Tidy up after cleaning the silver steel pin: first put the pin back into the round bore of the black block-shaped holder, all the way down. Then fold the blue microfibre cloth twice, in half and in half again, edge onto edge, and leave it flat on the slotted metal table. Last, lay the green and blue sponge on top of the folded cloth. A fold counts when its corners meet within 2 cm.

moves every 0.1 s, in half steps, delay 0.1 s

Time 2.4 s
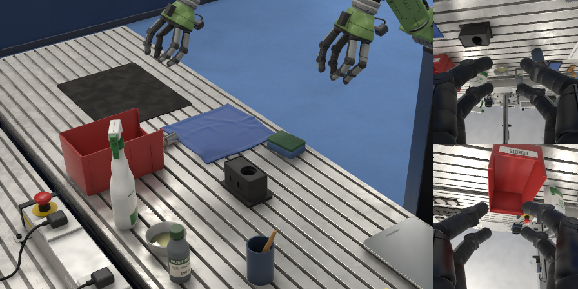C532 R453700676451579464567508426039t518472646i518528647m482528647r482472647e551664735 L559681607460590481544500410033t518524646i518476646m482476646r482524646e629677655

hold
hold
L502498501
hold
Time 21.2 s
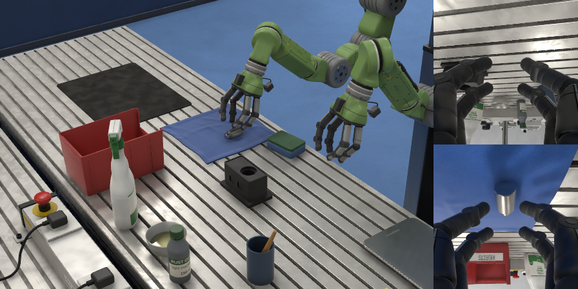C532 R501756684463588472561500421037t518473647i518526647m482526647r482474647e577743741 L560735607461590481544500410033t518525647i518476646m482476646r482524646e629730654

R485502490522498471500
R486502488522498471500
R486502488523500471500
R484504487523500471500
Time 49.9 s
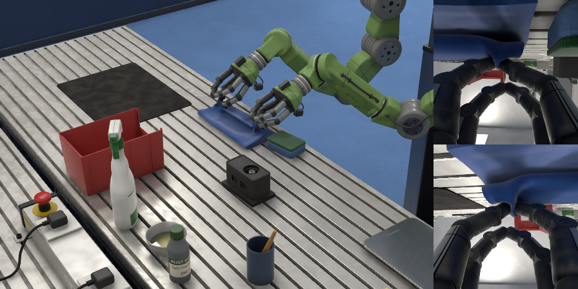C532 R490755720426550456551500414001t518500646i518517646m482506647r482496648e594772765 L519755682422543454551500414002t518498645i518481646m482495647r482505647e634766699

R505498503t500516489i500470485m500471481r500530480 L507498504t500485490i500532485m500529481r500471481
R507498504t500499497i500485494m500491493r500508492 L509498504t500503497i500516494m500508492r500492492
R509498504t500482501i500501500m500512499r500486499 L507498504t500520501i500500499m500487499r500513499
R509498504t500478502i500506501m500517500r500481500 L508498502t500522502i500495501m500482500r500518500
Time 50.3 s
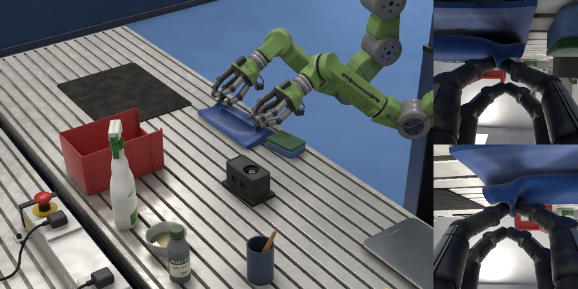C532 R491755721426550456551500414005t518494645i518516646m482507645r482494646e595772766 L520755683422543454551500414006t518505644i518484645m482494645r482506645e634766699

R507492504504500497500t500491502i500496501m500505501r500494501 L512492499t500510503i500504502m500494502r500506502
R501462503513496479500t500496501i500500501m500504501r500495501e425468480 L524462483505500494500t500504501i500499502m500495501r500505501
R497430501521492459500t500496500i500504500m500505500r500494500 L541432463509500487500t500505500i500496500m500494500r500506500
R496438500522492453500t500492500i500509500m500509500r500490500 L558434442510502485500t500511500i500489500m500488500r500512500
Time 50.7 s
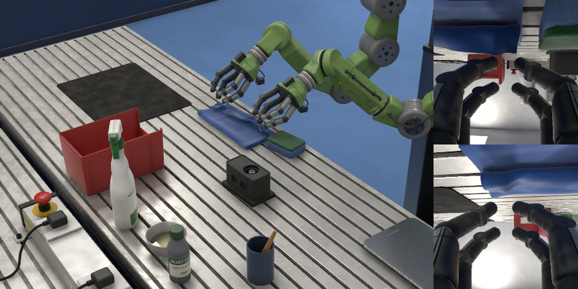C532 R491749722434563458553499415020t518481647i518517647m482517647r482483647e583766762 L524748680424547455551500414021t518519647i518482647m482482647r482517647e633765698

R496478500519492458500r500492500 L571460430507502486500t500509500i500490500
R497506501519494462500 L578476425506500487500
R496510503518494464500 L580480426505500489500
R495512502518494464500 L581480424505500489500
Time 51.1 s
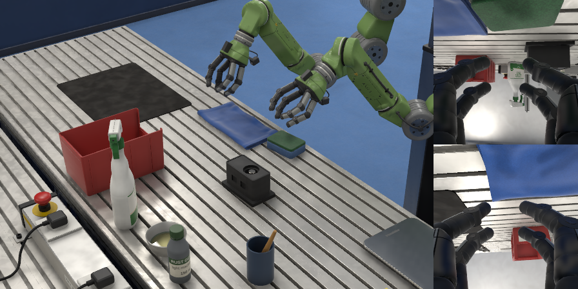C532 R490749722456583465556495417034t518475647i518525647m482524647r482475647e570751759 L539742666428555459549500413039t518528647i518473647m482472647r482528647e637764691

R494514504517494466500 L579482423506498487500
R493516501517494466500 L579482423508498488500
R492516503517494466500 L579482423508500488500
R494516504517494466500 L579480423506500487500
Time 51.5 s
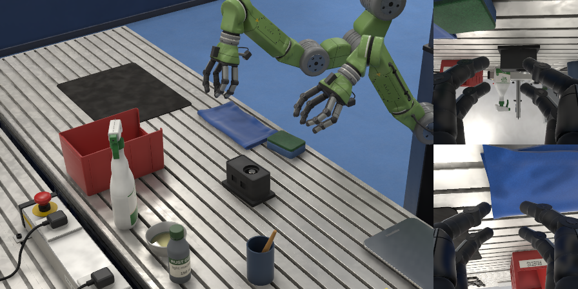C532 R489752723477594473558491419034t518475647i518525647m482525647r482475647e564741757 L553739652431561461549500413040t518528647i518472647m482472647r482528647e641763686

R496516504519496467500 L579480423506500487500
R496518503519496467500 L580482426506500487500
R496518503516494468500 L576482429506500487500
R498510504511496479500e476428490 L551488452e507480477
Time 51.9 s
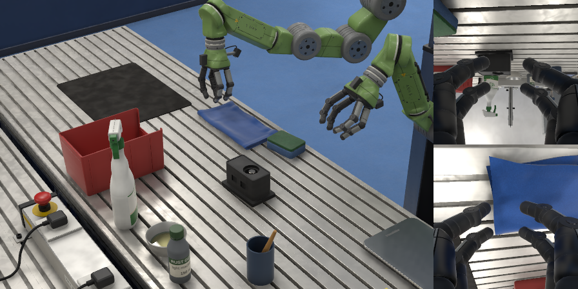C532 R488756724501599485558487420034t518475647i518525647m482525647r482475647e557726754 L568736637436568465548500413040t518528647i518472647m482472647r482528647e645759678

R501502503 L522494478
L506498496501498498500
hold
R502498501500500500500
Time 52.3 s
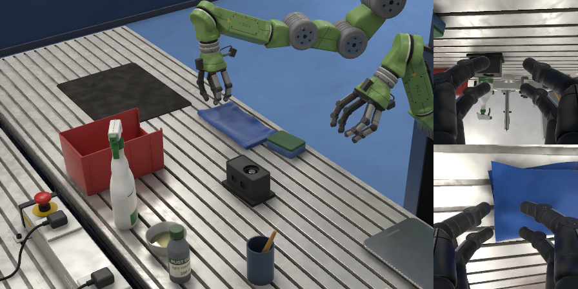C532 R488757724508599489558486420034t518475647i518525647m482525647r482475647e554716753 L573735633438571466549500413040t518528647i518472647m482472647r482528647e647756675

hold
hold
hold
hold
L502498501
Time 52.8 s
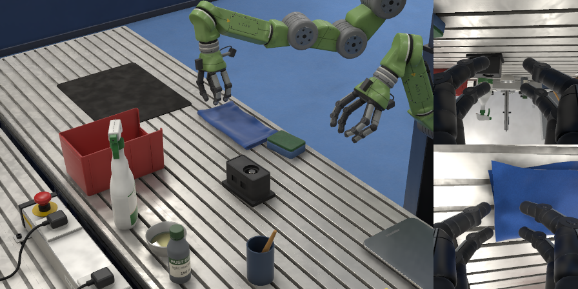C532 R488757724508599489558486420034t518475647i518525647m482525647r482475647e554716753 L573735633438571465549500413040t518528647i518472647m482472647r482528647e647756675

R502496501
hold
hold
hold
R508514502500502500500
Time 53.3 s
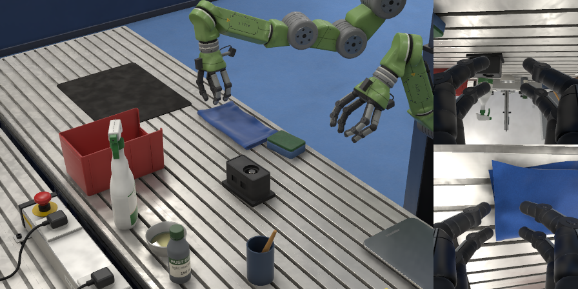C532 R488757724508599489558486420034t518475647i518525647m482525647r482475647e554716753 L572735633438571465549500413040t518528647i518472647m482472647r482528647e646756675

R513530502500504500500
R514536503
R511530501500502500500
R509526500
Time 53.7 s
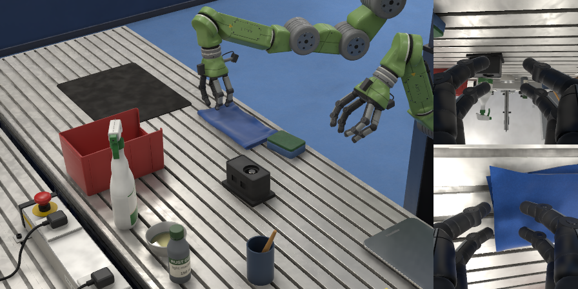C532 R490763725508599489557486419034t518475647i518525647m482525647r482475647e556722754 L572735633438571465549500413040t518528647i518472647m482472647r482528647e646756675

R504520500
R504510502
hold
hold
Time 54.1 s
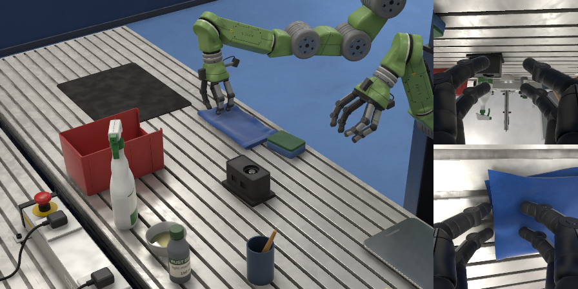C532 R490766725508599489556486419033t518475647i518525647m482525647r482475647e556724754 L573735633438571465549500413040t518528647i518472647m482472647r482528647e646756675

Rt500503500i500497500m500497500r500503500
Rt500506500i500495500m500495500r500505500
Ri500495500r500505500
R503502499t500505500i500494500m500495500r500505500
Rt500505500i500494500m500495500r500505500
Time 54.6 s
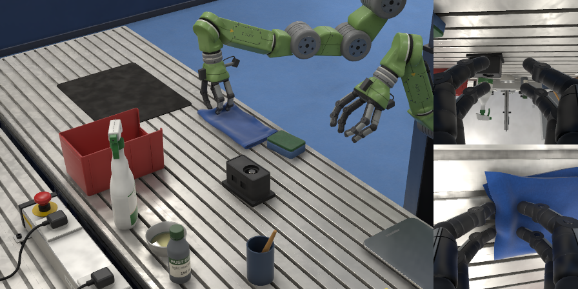C532 R490766725508599488556486419023t518481647i518521647m482521647r482480647e556724754 L573735633438571465549500413040t518528647i518472647m482472647r482528647e646756675

Rt500505500i500494500m500495500r500505500
Rt500505500i500494500m500495500r500505500
Rt500505500i500494500m500495500r500505500
Rt500506500i500494500m500494500r500506500
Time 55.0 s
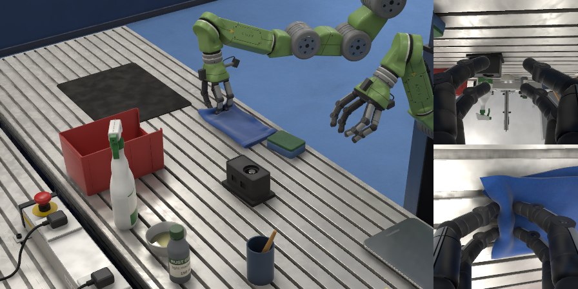C532 R490766724508599488556486419012t518487647i518515647m482516647r482485647e556724754 L573735633438571465549500413040t518528647i518472647m482472647r482528647e646756675

Rt500506500i500493500m500494500r500506500
Rt500506499i500493499m500493499r500507499
Rt500507499i500497499m500492499r500508499
Rt500506499m500497499r500509499
Rt500507497i500489496m500490496r500510496
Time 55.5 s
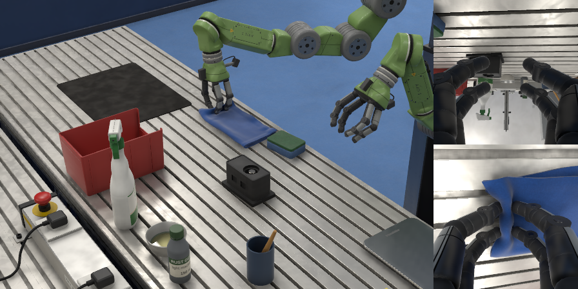C532 R490766724508599488556486419007t518491648i518515648m482515648r482487649e556724754 L573735633438571465549500413040t518528647i518472647m482472647r482528647e646756675

Rt500516491i500474488m500475488r500524487
Rt500524486i500462479m500463480r500535478
Rt500526484i500460476m500462477r500536476
Rm500464478
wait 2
R505488498
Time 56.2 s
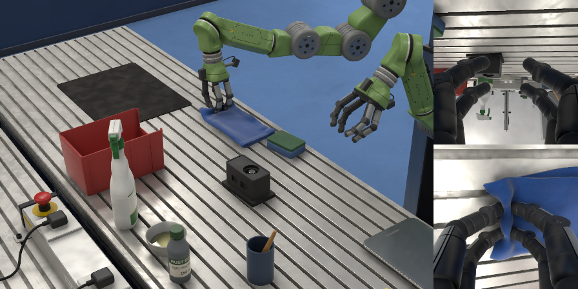C532 R490766724508599488556486419003t518493647i518512647m482511646r482491647e556724754 L573735633438571465549500413040t518528647i518472647m482472647r482528647e646756675

R512474490501500503500
R524456470509502509500
R538444452519502516500
R546436440526500520500
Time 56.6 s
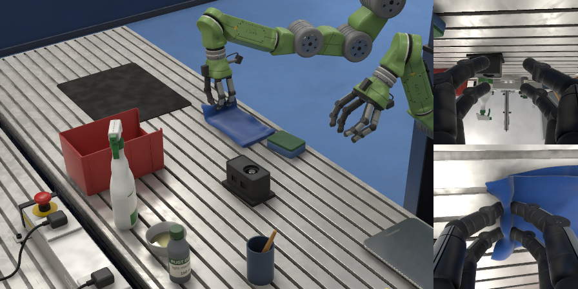C532 R494758719502600494556494418003t518493647i518512647m482511646r482491647e561721750 L572735633439571465549500413040t518528647i518472647m482472647r482528647e646756675

R547438438526500520500
R547438438526500520500
R545444442524500519500
R540464446525500517500
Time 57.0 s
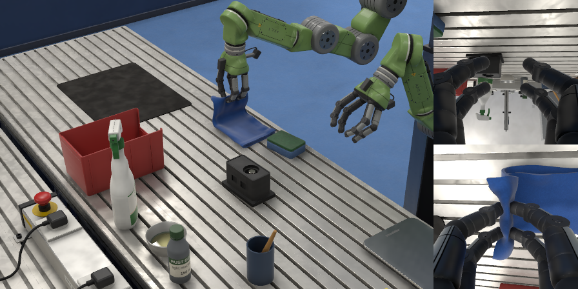C532 R501748709490599510556514418002t518492647i518511647m482510646r482491647e567716742 L573735633438571465549500413040t518528647i518472647m482472647r482528647e646756675

R539488450523502516500
R535514453524502514500
R532532458523500512500
R530540459523500512500m500466480
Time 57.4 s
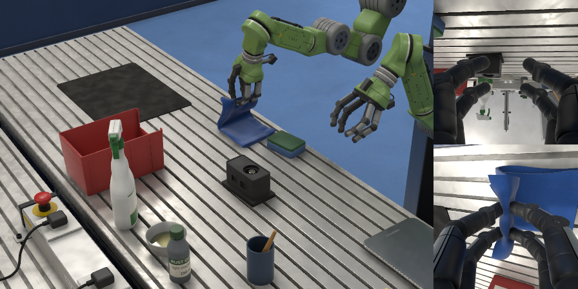C532 R508747699479594526553533422002t517492647i518511647m482509645r482490648e574713733 L573735633438571465549500413040t518528647i518472647m482472647r482528647e646756675

R531542460521500513500
R531542460521500513500m500467480
R530540463521500511500
R518524478514500507500
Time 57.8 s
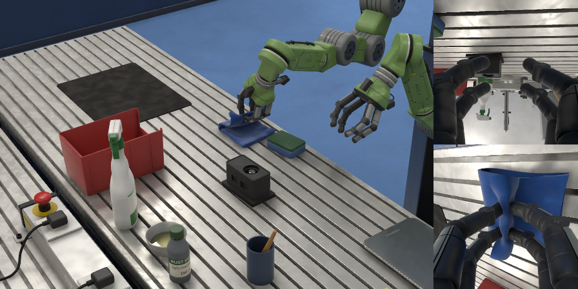C532 R514755691472587540549549428002t517492647i518511647m482509645r482490648e579718725 L573735633438571465549500413040t518528647i518472647m482472647r482528647e646756675

R508508493
hold
hold
hold
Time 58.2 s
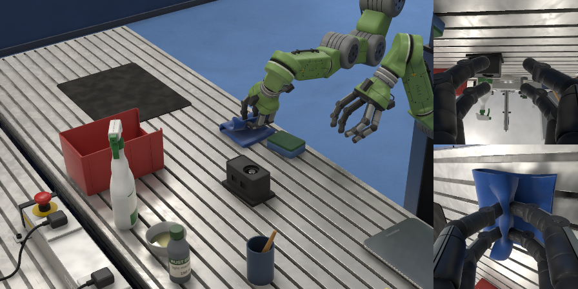C532 R515757689470585544548553430002t517492647i518511647m482509645r482490648e580719721 L573735633438571465549500413040t518528647i518472647m482472647r482528647e646756675

hold
hold
R499500502
hold
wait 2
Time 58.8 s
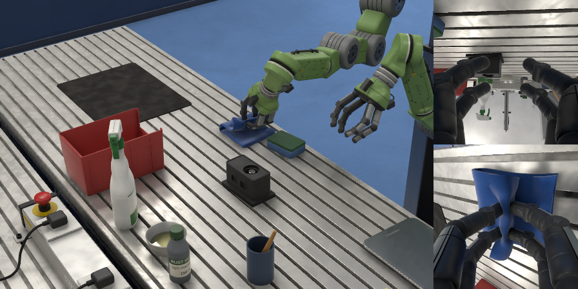C532 R515757689470585544548553430002t517492647i518511647m482509645r482490648e580719721 L573735633438571465549500413040t518528647i518472647m482472647r482528647e646756675

R504498502t501523486i500467480m500471483r500534478
R504498500t501510493i500482490m500486493r500518489
Rt501494498i500502498m500504500r500498497
R504498497t501489500i500509500m500511502r500491499
Rt501489500i500511500m500513502r500491499
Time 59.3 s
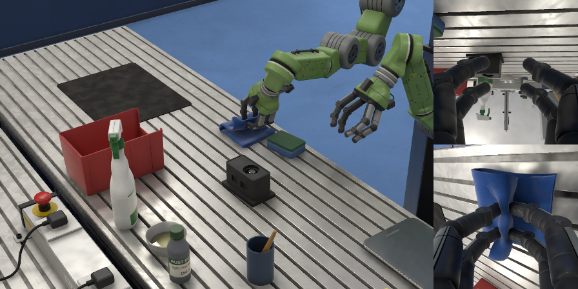C532 R515757688470585544548553430011t518486646i518513646m482512645r482486647e580719721 L573735633438571465549500413040t518528647i518472647m482472647r482528647e646756675

R506498496498500499500t501490501i500510501m500511502r500492500
R512496490491500496500t500497500i500504500m500505500r500497499
R517492479485500490500t500501500i500500501m500501500r500499500
R520490474479500487500i500498500m500498500r500501500
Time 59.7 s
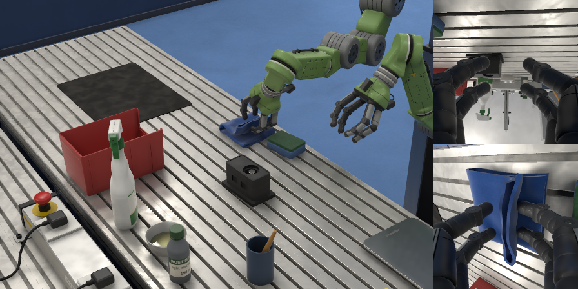C532 R517757686472587541549549428028t519478647i518522646m482522647r482479646e581719721 L573735633438571465549500413040t518528647i518472647m482472647r482528647e646756675

R522488473479504487500t500497500i500503500m500503500r500496500
R529476474474524498500t500490500i500510500m500509500r500491500
R533464474471544508500t500485500i500515500m500515500r500485500
R535466475470558510500t500483500i500518500m500518500r500482500
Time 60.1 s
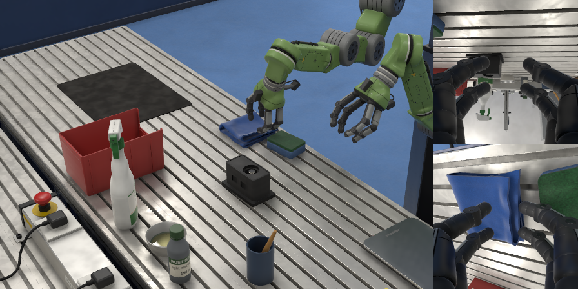C532 R522754680479594528543535416037t519473647i518526647m482526647r482474646e580717721 L573735633438571465549500413040t518528647i518472647m482472647r482528647e646756675

R534472477473562509500t500482500i500519500m500519500r500481500
R533484479477564502500t500484500i500517500m500516500r500483500
R531494478479564496500r500489500
R529500479480566495500
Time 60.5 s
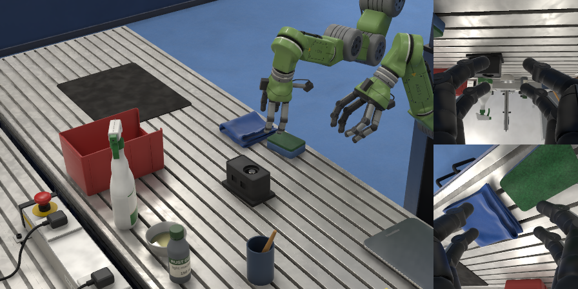C532 R530749674487597518495518402082t519451647i518549647m482548647r482451647e582712721 L573735633438571465549500413040t518528647i518472647m482472647r482528647e646756675

R529504479480566495500
R530504480480566495500
R530502480480566495500 L501498503
R530502480480566495500m500501500
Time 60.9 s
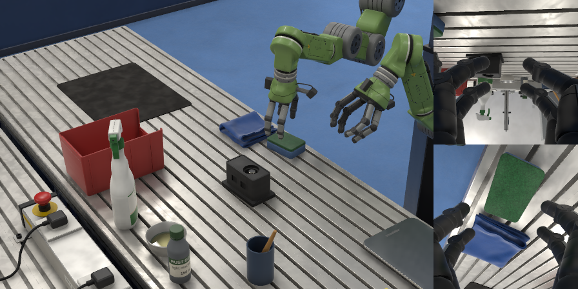C532 R535750669495599510456507410085t519449647i518550647m482550647r482450647e582712722 L573735633438571465549500413040t518528647i518472647m482472647r482528647e646756675

R530502481480562495500
R519502489487540495500
hold
hold
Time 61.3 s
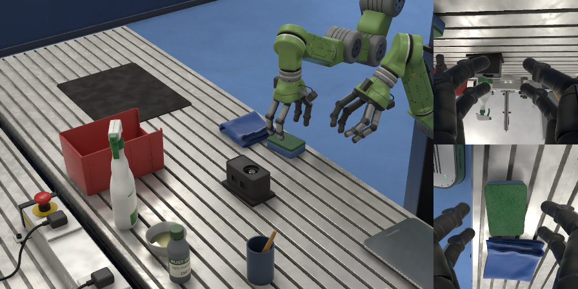C532 R540751666500600500428500431085t519449647i518550647m482550647r482450647e583716723 L573735633438571465549500413040t518528647i518472647m482472647r482528647e646756675

R501498503500500500500
hold
R501502503
R496520507
R492538512t500503500i500498500m500498500r500503500
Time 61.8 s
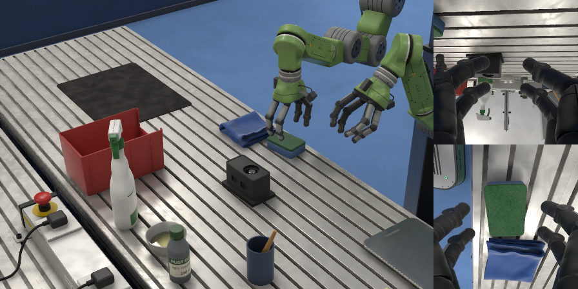C532 R539751666500600500428500431085t519449647i518550647m482550647r482450647e583716723 L573735633438571465549500413040t518528647i518472647m482472647r482528647e646756675

R492546512500502500500t500502500
R495542506t500506500i500492500m500492500r500509500
R500542504t500503500i500497500m500497500r500503500
R501538503i500496500m500496500r500505500
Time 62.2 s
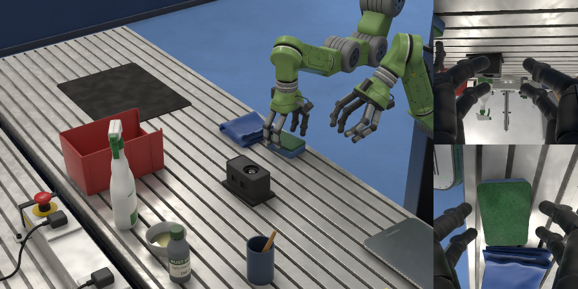C532 R538761667500600500427500432075t519454647i518545647m482545647r482456647e582726724 L572735633438571465549500413040t518528647i518472647m482472647r482528647e646756675

R503524504t500499500i500501500m500501500r500498500
Ri500497500m500497500r500502500
R502498501t499500500i500501500m500501500r500498500
Rt500502500i500498500m500498500r500503500
Rt500508500i500493500m500493500r500508500
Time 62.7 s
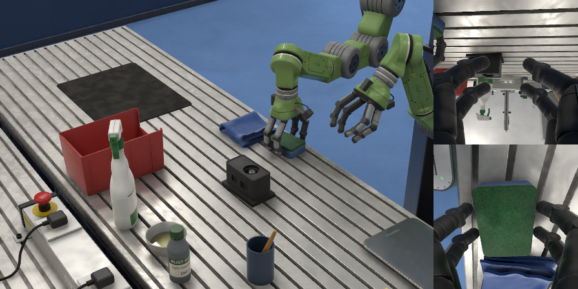C532 R538765667500600500427500432075t518454647i518545647m482544647r482456647e582729724 L573735633438571465549500413040t518528647i518472647m482472647r482528647e646756675

Rt500512500i500488500m500489500r500511500
Rt500511500r500505500
Rt500505500i500495500m500495500r500505500
Rt500501500m500498500r500502500
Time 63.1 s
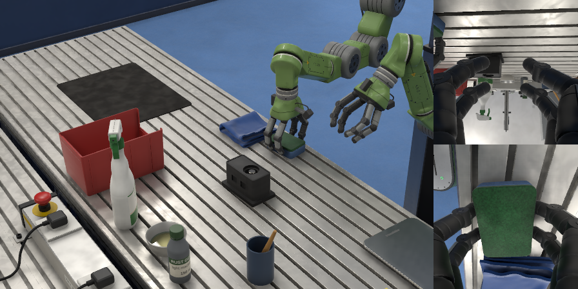C532 R538765667500600500427500431057t518464647i518537647m482537647r482462647e582729724 L572735633438571465549500413040t518528647i518472647m482472647r482528647e646756675

Rt500505499i500492499m500492499r500509499
Rt500507499i500490498m500490498r500511499
Rm500490498
Rt500507499i500491498m500490498r500510498
Ri500491499
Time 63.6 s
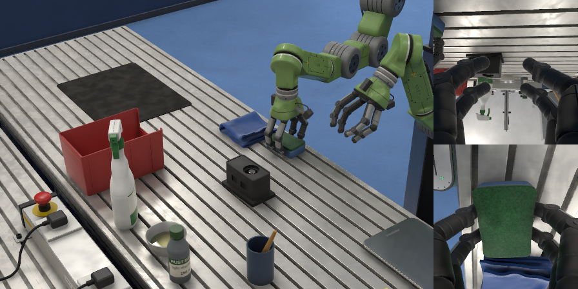C532 R538765667500600500427500431050t518466647i518533646m482533646r482467647e582729724 L572735633438571465549500413040t518528647i518472647m482472647r482528647e646756675

Ri500493499m500493499r500507499
Rt500504500i500495500m500495500r500504500
R501492503t500502500i500497500m500497500r500503500
R497464505i500498500m500498500r500502500
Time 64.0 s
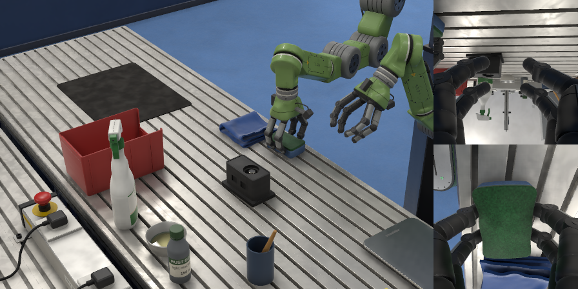C532 R538765667500600500427500431047t518468646i518531646m482532646r482468646e582729724 L572735633438571465549500413040t518528647i518472647m482472647r482528647e646756675

R492436512
R477434524500502500500t500502500r500502500
R461452541500506500500i500497500m500497500
R442474558500510500500e475462528 Le496500498
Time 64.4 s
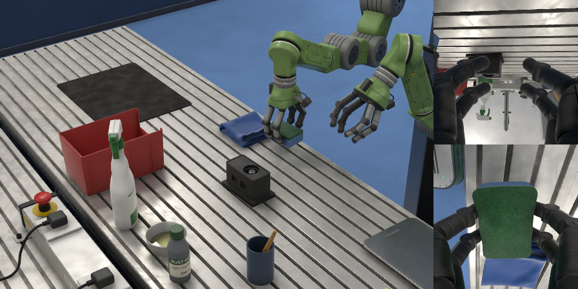C532 R534754670500600500427500432050t518467647i518533647m482533647r482467647e580718726 L573735633438571465549500413040t518528647i518472647m482472647r482528647e646756675

R430490568500512500500i500497500m500497500e469478531
R423498573500514500500e462492530
R426502570500514500500t500502499i500497499m500497499e460502527
R443510556502510501500r500503499e470506523
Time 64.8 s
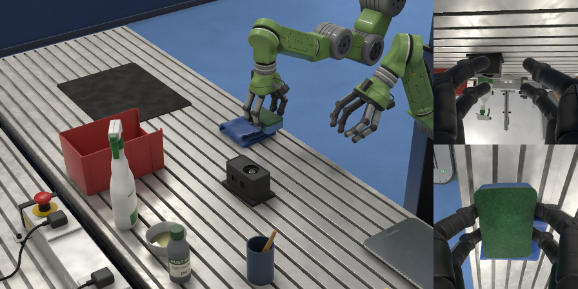C532 R522752682501600500422500438051t518466647i518534647m482534647r482466647e575716731 L572735633438571465549500413040t518528647i518472647m482472647r482528647e646756674

R462520539501506503500e481514515
R478530525t500504499i500494499m500494499r500505499
R487532516t500507499i500490498m500490498r500510498
R496522509t500508499i500489498m500489498r500511498
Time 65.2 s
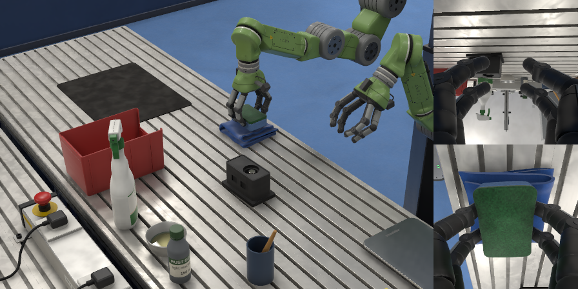C532 R512756690500600500419500442052t518466646i518534647m482535647r482466647e571718735 L572735633438571465549500413040t518528647i518472647m482472647r482528647e646756674

hold
Rt500504499i500493499m500493499r500506499
R502498501i500495500m500495500r500504500
Rt500502500i500496500m500497500r500503500
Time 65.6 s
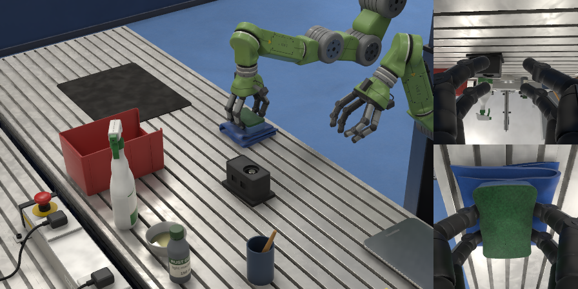C532 R512759691500600500419500442046t518469646i518531646m482531646r482470646e571721736 L572735633438571465549500413040t518528647i518472647m482472647r482528647e646756674

Rt500502500i500497500r500503500
Rt500498500i500501500m500501500r500499500
Rt500491500i500509500m500508500r500491500
Rt500487500i500514500m500513500r500486500
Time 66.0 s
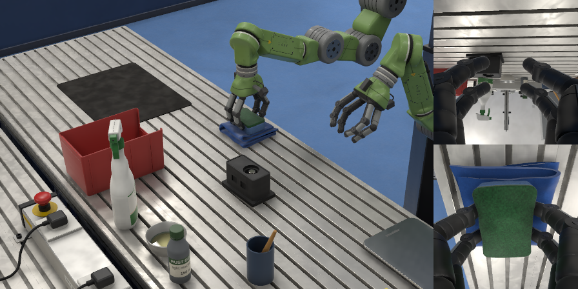C532 R511759691500600500419500442052t518466647i518534647m482534647r482466647e570721736 L572735633438571465549500413040t518528647i518472647m482472647r482528647e646756674

Rt500488500i500513500m500512500r500487500
hold
R502498501t500497500i500503500r500497500
Rm500501500
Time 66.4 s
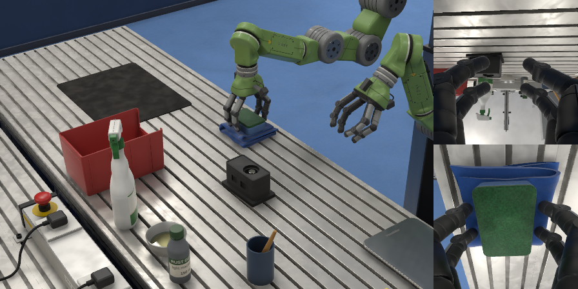C532 R511759691500600500419500442079t518452647i518547647m482547647r482453647e570721736 L572735633438571465549500413040t518528647i518472647m482472647r482528647e646756674

hold
Rt500501500
R502496501
hold
R504492502
R504476502496500504500
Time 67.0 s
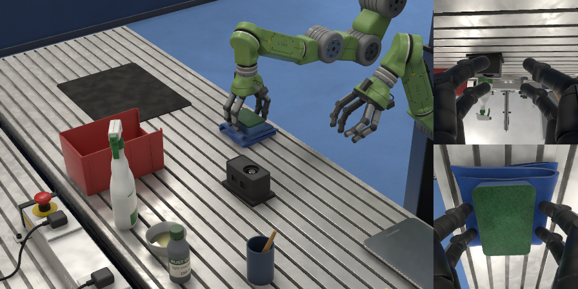C532 R511759691500600500419500442078t518453647i518547647m482547647r482453647e570720735 L572735633438571465549500413040t518528647i518472647m482472647r482528647e646756674

R504456502493500510500e511486510
R503446504489500512500e514482512
R508446506489500512500e518488513
R522452518487500518500e534510526
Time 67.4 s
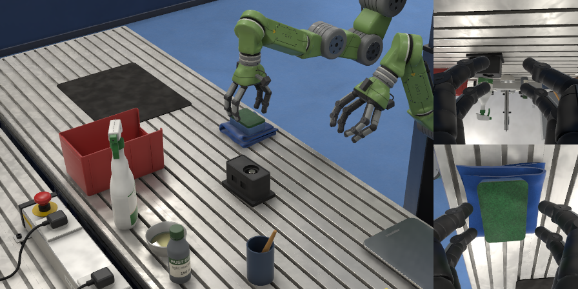C532 R512750691493600494419491442078t518453647i518547647m482547647r482453647e573718737 L572735633438571466549500413040t518528647i518472647m482472647r482528647e646756674

R539458529484500523500e557528542
R549460536481500524500
R552458539481500524500
R552458539483500525500
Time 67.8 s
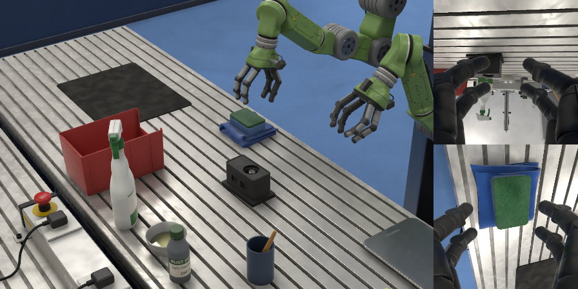C532 R519741697477596482422471445078t518453647i518547647m482547647r482453647e583723745 L572735633438571465549500413040t518528647i518472647m482472647r482528647e646756674

R549464536485500521500
R531478522489500512500
R511492510
hold
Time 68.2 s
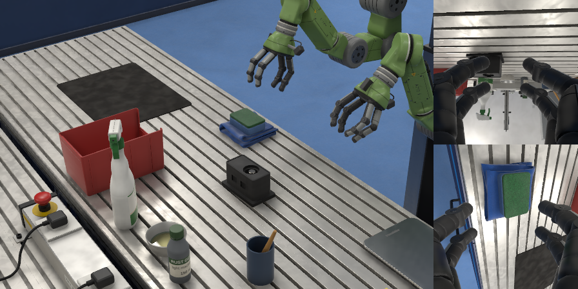C532 R526735702464589473427455448078t518453647i518547647m482547647r482453647e592733752 L573735633438571465549500413040t518528647i518472647m482472647r482528647e646756674

hold
hold
hold
R506498501
